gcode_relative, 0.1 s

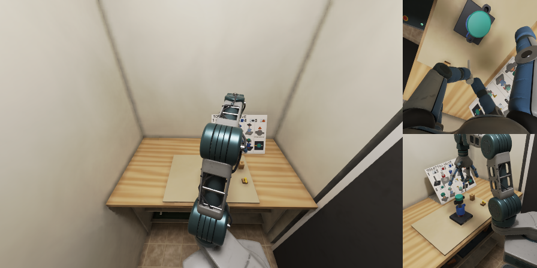R 534 -89 264, 3 -1 -100, 90 -43 3, 8, tips 0 -11 156, 103 0 153, 0 15 157, -97 0 156. Base. Camera 26 147 756, 79 -15 -60, -18 -98 0

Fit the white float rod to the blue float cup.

G91 G1 X-3.5 Y13.7 Z0.8 A-0.2 B0.2 C3.8 S0.0
